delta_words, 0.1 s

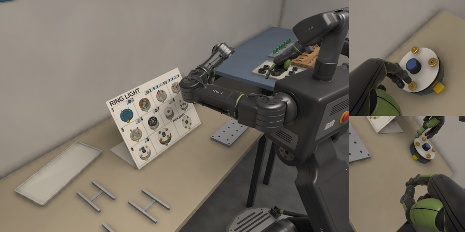R 507 575 1197, 3 100 -1, -98 3 21, 0, tips 33 78 94, 28 110 122, 5 40 64, -10 38 59, -22 38 55. L 148 625 1257, 0 100 1, 72 1 -69, 59, tips 15 -10 124, 24 -84 126, 7 -83 125, -10 -40 66, -21 -39 60. Base. Camera 1614, -1 55 83, 100 2 0

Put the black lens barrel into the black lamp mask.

R right 0t500500501i500500500r500500501l500500500 L right 16 up 4 near 41 cw 7 close 1t500500500i500500500m500500500r500500500l500500500 B500500500
